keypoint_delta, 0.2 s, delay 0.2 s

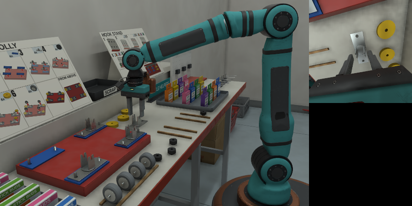R -83 391 1113, 0 100 0, -89 0 45, 44. Base. Camera 447, -1 30 95, 100 2 0

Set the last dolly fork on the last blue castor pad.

R500528500499500500499500500 B500500500
